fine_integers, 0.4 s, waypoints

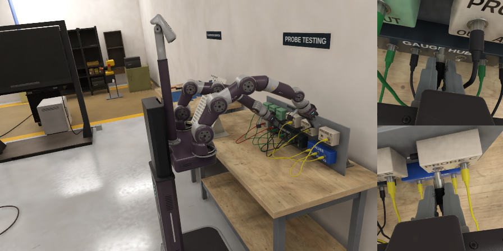R 663 -268 279, 55 1 -84, 0 -100 0, 13. L 665 66 163, 72 0 -70, 0 -100 0, 13. Base. Camera -327 -1415 867, 24 90 -35, 95 -29 -10
66341,-26825,27864,-30038,-45,-9003,1318,66505,6611,16275,-28907,60,-12210,1312,0,0,0

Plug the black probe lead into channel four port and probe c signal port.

66282,-26870,27882,-30043,-47,-8980,19,66643,2611,13989,-28892,82,-12277,18,-2,5,0
